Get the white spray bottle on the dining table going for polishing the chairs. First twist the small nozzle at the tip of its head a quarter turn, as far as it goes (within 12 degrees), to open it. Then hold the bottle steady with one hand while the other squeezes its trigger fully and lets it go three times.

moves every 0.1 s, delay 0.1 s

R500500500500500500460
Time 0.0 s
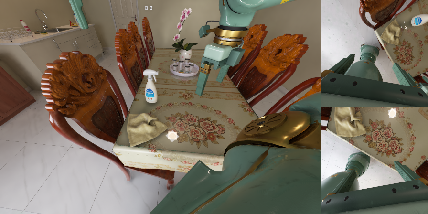C545 R545547324500600501579500561110e602481281 L456505299500600500579500561110e433477236

R499500502501498500460
R497501506503496501460e504508510
R493503513505492502460e508517519 L500499499
R490504520507487502466e508522526
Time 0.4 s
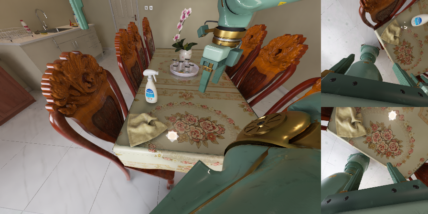C545 R543547327499600504575498566041e604485285 L456505300500600500579500561110e433477236

R488505525509484502500
R486505527510483503500
R486505526510483503500
R486505526511483503500
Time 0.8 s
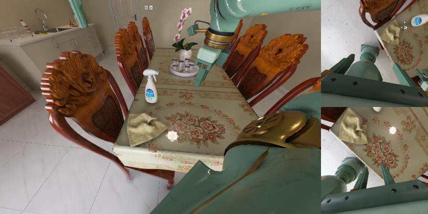C545 R538550338494598516558491581036e606493296 L456505299500600500579500562110e433476236

R486505527511483503500
R485506527511483504500
R485505526511483504500
R485505526511483503500e502532521
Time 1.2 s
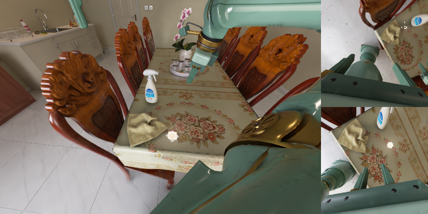C545 R533552350484595528537480590036e607504304 L456505299500600500579500561110e433476236

R485504526510483503500
R485505526510483503500
R485504526511483503500
R485504525511483503500
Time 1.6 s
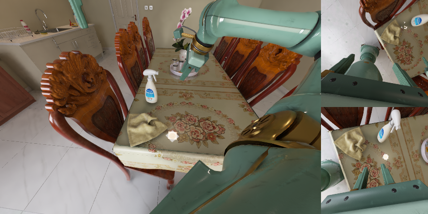C545 R527554361473589536516467593036e607516312 L456505299499600500579500561110e433476236

R485504525511483503500
R486504525512483504500
R488503524513484505500
R490501522514486506500
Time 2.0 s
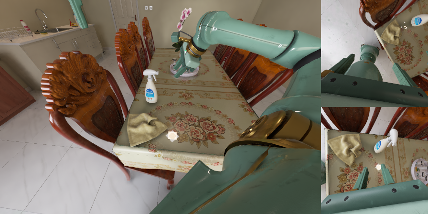C545 R522557371460582541495453588036e606527316 L456505299500600500579500561110e433476236

R492500521514488507500e496557506
R493500520515489508500e493566503
R495500520515489509500e490563499
R496500520515490509500
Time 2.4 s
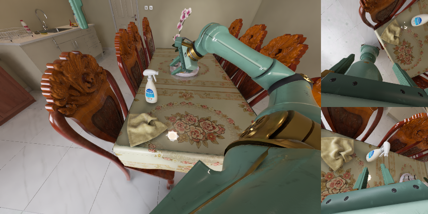C545 R519557380444568548487435575036e604551317 L456505299500600500579500561110e433476236

R496499519515490508500
R495499519516490508500
R495499518516490508500
R496500518515490509500
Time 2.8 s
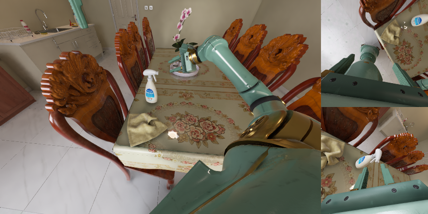C545 R517558388430550551484419557036e598568315 L456505299500600500579500561110e433476236

R496499518515489509500
R496499518515489508500
R496499517515490508500
R497500517515490508500
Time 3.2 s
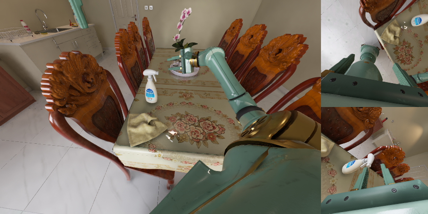C545 R515558395418531548487408536036e589579315 L456505299499600500579500561110e433476236

R497500517515490508500
R497499517515490508500
R497500516515490508500
R498500516515490508500
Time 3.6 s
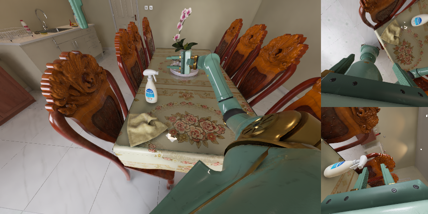C545 R514558402408512538493401514036e578584318 L456505299499600500579500561110e433476236

R498500513512491507500
R498500509509494504500
R499499505505497502500
R500499501502499501500
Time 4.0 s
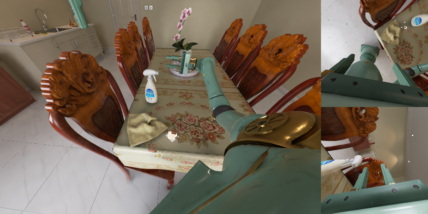C545 R513558407404501530500400500036e571583322 L456505299499600500579500561110e433476236

hold
hold
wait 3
R501498499
hold
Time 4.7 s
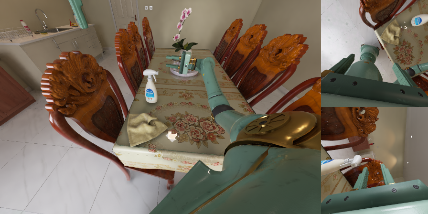C545 R513558407404500530500400500036e571583322 L456505299500600500579500561110e433476236

hold
hold
R500501500 L500501500
R499506500e496508500 L500506500e499505501
R499515500e495518501 L499514501e497512501
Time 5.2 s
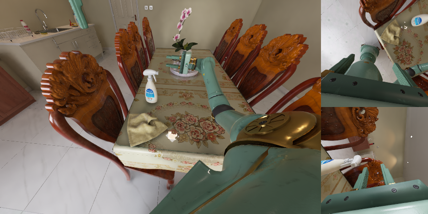C545 R513558407404500530500400500036e570584322 L456505300500600500579500561110e433477236

R499524500e496525501 L498523501e494519502
R499528501e497528501 L498528501e490522502
R500527500e497528501 L500527500e489522503
R500523499500500500500e499526501 L501523498e492521503
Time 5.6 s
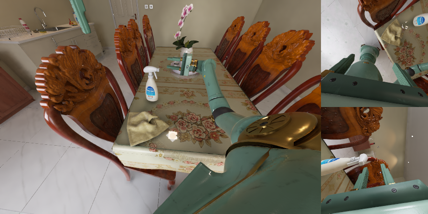C545 R515560404404500530500400500036e571586320 L458507297500600500579501561110e431477234

R500520499e500525501 L501520498e494520502
R501517499e501525502 L501518498e495519502
R501511498e502521503 L501512498e499516501
R501502498 L502504497
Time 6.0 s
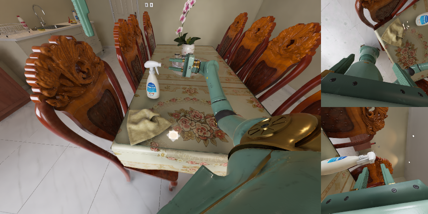C545 R518560400405500530500400500036e574587317 L461506294499600500579500561110e432476231

hold
hold
L500500499
hold
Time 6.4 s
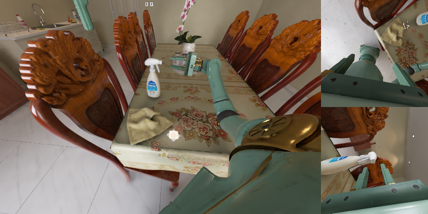C545 R519557400405500530500400500036e575586317 L462505292499600500579500561110e432474230

R497500500
R490500499
R482500500
R474501503
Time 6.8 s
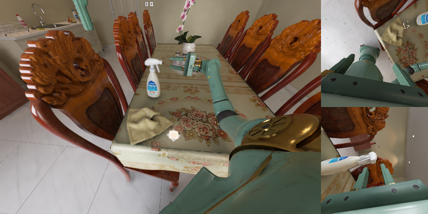C545 R516558400404500530500400500036e573586317 L462505292500600500579500561110e432474230

R471500505
R476500505
R484500503
R493499501
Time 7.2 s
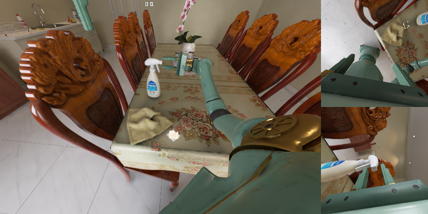C545 R505558402404500529500400500036e567586320 L462505292500600500579500561110e433474230

R498500500
hold
hold
R500499499500500500464
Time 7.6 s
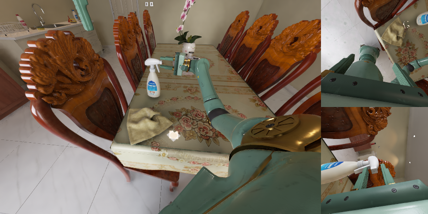C545 R504558402404500530500400500036e566586320 L462505292500600500579500561110e433474230

hold
hold
hold
hold
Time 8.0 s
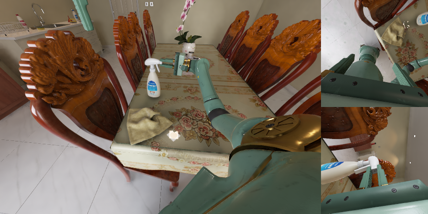C545 R504558402404501529499400501016e566586320 L462505292500600500579500561110e432474230

R501498500495500502500
R501498500488500504500
R500498499478500507500
R500498499467500510500
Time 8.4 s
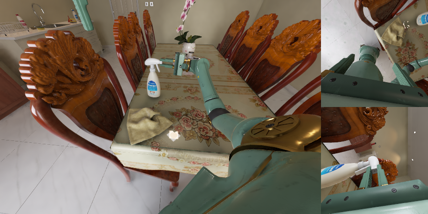C545 R504558402405501530505402518016e568585320 L462505292500600500579500561110e432474230

R500498499460500512500
R500498499457499513500
R500498499457499513500
R501498499456499513500
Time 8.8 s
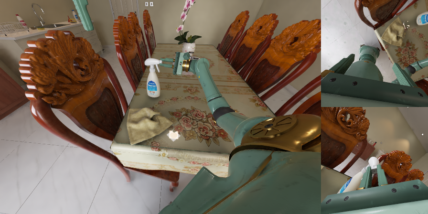C545 R504558402404500530521431569016e573583320 L462505292500600500579500561110e432474230

R501498499457500512500
R500499500459500512500
R500499499466499510500
R500499499475499507500
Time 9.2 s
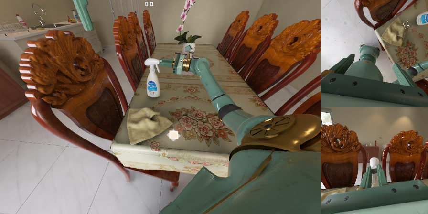C545 R504558402405501530529484594016e577580320 L462505292500600500579500561110e432474230

R500499500486500504500
R500499499495500502500
hold
hold
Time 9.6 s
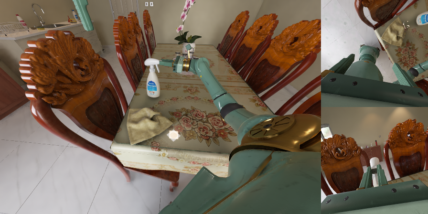C545 R504558402404501530530497595016e578579320 L462505292500600500579500561110e432474230

R500499500500500501540
R500499500500500501540
R500499499500500500540
R500499499501500500540
